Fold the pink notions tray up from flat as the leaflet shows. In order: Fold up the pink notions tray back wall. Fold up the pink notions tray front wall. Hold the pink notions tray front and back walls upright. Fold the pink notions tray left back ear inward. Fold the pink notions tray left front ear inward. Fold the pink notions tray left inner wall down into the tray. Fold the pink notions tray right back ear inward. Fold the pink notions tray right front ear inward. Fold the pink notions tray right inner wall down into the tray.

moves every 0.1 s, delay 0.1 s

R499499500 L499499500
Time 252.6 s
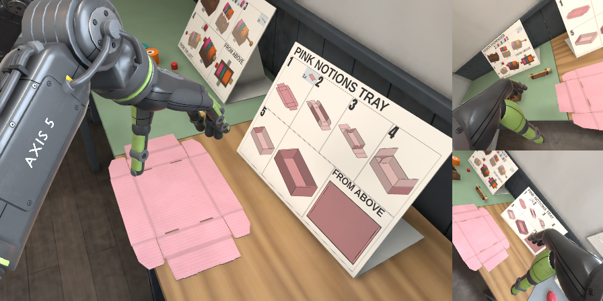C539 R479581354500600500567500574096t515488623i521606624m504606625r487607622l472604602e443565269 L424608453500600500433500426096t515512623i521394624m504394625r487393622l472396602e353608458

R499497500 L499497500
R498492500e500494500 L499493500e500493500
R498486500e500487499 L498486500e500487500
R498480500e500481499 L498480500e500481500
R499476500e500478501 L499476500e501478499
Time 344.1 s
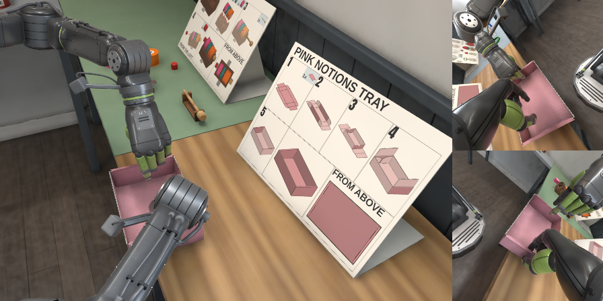C539 R469655369503600494463507593000t517544623i515562624m506546562r489543555l478542550e450605283 L454635408494599515464484592016t515474624i515430626m506457574r490460566l479461560e391588469

R518501507 L455477541489486495500e433496541
R522501508500500500500 L455484537491486496500e432493533
R520501507 L462490529495488498500e444494521
R517501505t499506498 L471494522498490500500
R510501502 L484498511
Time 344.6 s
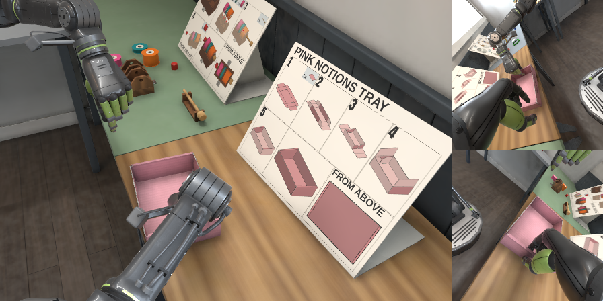C539 R478655373503600494463507593000t517545623i515562624m506545562r489543555l478542550e453605290 L433624427501600500443501582015t515474625i515433625m506457574r490460566l479461560e358585488

L495499503
hold
hold
hold
hold
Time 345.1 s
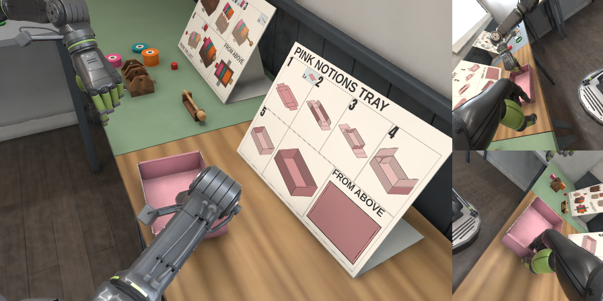C539 R481655374503600494463507593000t517545623i515563624m506545562r489543555l478542550e454605292 L429623430500600499440501580015t515474625i515433625m506457574r490460566l479461560e353584490

hold
L499499500
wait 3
R499500499t499503499i500498500
R499497499t499500500i500499500
R500485499t500498500i500502500
R500472499t500496500i500504500
R500463499501500500500t500485500i500508500m500500502r500499502l500499502e506484496 L499499500
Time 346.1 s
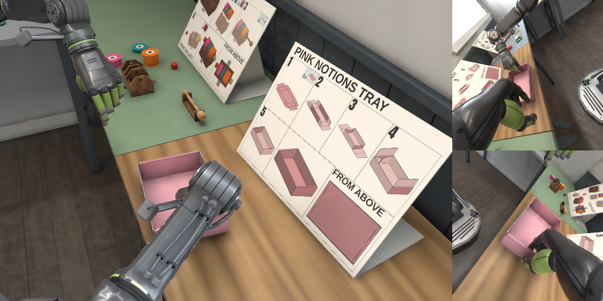C539 R481651374503600493463507593000t516543623i515564625m506545562r489543555l478542550e454604292 L429623430500600499440501580015t515474625i515433625m506457574r490460566l479461560e353584490

R498458498502500501500t499484501m500499507r500498506
R495459491503500502500i500502500m500499508r500499504l501498505
R492461481504502502500i500497501m500498508r501497504l501498506
R488468467503508501500m500500505r500499505
R485474458502514501500t500499500m500499503r500499505l500500503
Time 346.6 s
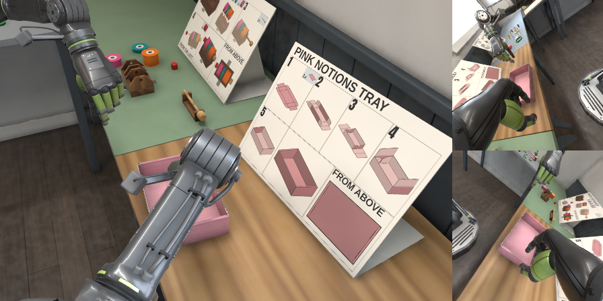C539 R479631368501600498466502594014t515527624i515569626m506543571r490540561l478540556e455596286 L429623431500600499440501580015t515474625i515433625m506457574r490460566l479461560e353584490

R486481460501514501500m500500502
R490488471501510501500r500500502l501500501
R495494484500505500500
L500500501500499500500
Rl500499501
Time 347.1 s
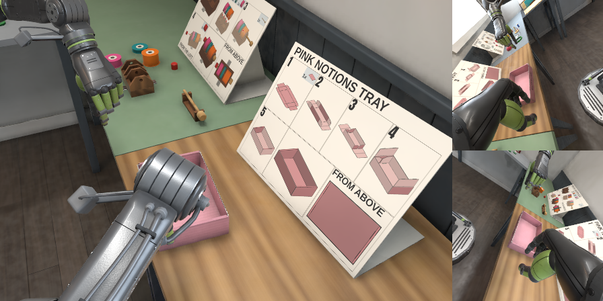C539 R474623353501600500483500599014t515527624i515567626m507543574r490540566l479540559e446590266 L429623430500600499439501580015t515474625i515433625m506457574r490460566l479461560e353584490

hold
hold
hold
R498498499
hold
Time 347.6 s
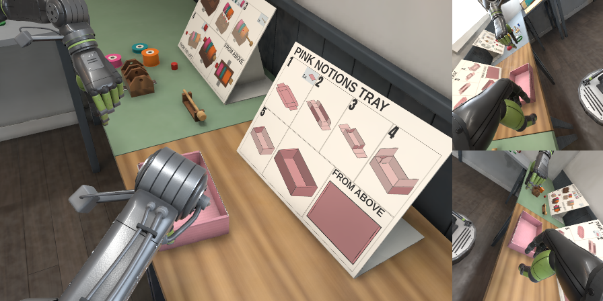C539 R474623353501600500483500599014t515527624i515567626m507543574r490540566l478539559e446590266 L429623431500600499439501579015t515474625i515433625m506457574r490460566l479461560e353584490

R498498500500501500500
hold
R499499500
hold
hold
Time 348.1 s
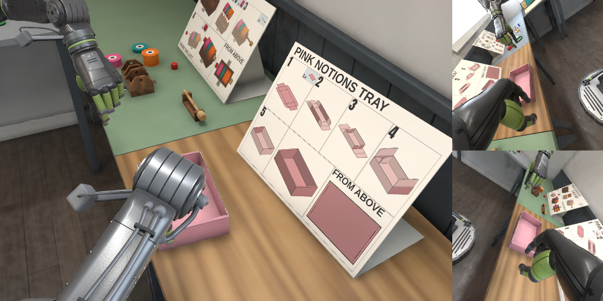C539 R474623353501600500484500599014t515527624i515567626m507543574r490540566l478539559e446590266 L429623431500600499439501579015t515474625i515433625m506457574r490460566l479461560e353584490

hold
hold
hold
hold
hold
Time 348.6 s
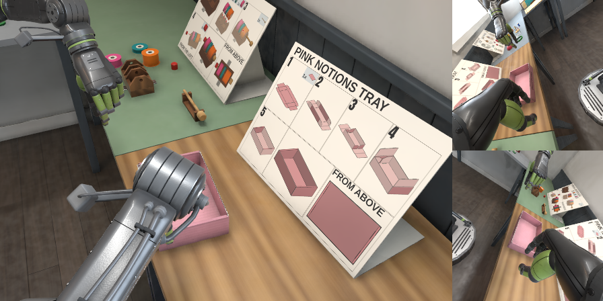C539 R474623353501600500484500599014t515527624i515567626m507543574r490540566l478539559e446590266 L429623431500600499439501579015t515474625i515432625m506457574r490460566l479461560e353584490

done
